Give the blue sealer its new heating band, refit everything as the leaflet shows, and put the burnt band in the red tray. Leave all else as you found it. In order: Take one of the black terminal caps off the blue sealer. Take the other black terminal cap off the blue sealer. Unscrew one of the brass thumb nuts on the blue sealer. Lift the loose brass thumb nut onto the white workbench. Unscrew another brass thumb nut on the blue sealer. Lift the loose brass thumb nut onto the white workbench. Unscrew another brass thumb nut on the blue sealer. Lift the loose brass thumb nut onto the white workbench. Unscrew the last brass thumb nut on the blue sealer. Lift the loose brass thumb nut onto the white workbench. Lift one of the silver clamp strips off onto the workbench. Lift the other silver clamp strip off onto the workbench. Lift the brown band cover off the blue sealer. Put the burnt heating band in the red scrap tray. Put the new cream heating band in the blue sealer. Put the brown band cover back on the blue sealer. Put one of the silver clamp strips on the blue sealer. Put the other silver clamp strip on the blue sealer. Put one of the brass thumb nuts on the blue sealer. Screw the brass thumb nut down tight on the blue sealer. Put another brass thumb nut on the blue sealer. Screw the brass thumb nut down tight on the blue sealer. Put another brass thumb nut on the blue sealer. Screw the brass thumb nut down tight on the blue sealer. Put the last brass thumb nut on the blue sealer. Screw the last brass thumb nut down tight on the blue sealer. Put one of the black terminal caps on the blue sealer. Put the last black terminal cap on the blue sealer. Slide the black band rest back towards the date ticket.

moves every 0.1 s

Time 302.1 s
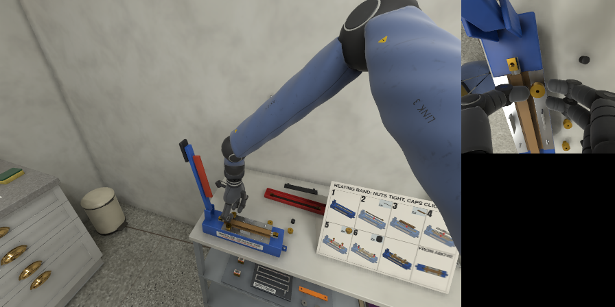C533 R504670395500600500554500584025t500475658i515523660m485523660e565501352

Rt500505500i500495500m500495500
hold
Ri500495500m500495500
Rt500498500i500495500m500495500
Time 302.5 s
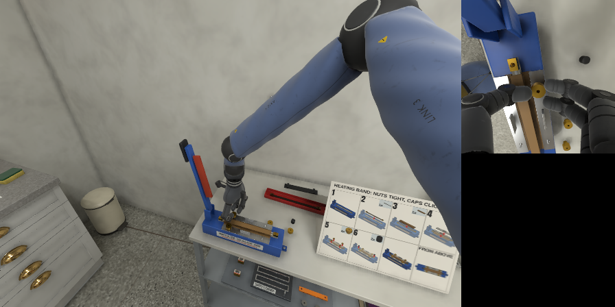C533 R504670395500600500554500584016t500479659i515518660m485518660e565501352

Rt500498500i500495500m500495500
Ri500495500m500495500
Ri500495500m500495500
Ri500495500m500500499
Ri500494499m500500499
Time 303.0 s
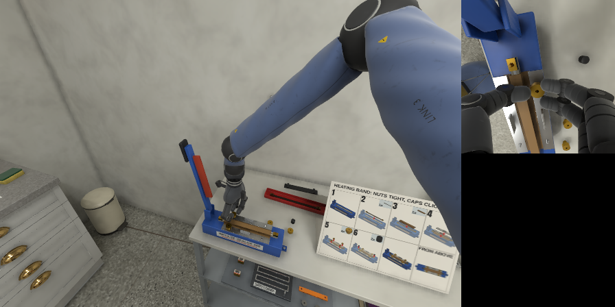C533 R504670395500600500555500584013t500477659i515512661m485514661e565501352

Rt500502500i500499499m500498499
Rt500504499i500497498m500496499
Rt500507498i500496497m500494498
Rt500508496i500493495m500492496
hold
R499499499500506500500t500509496i500492496m500491496
R499499499500526500500e517517506
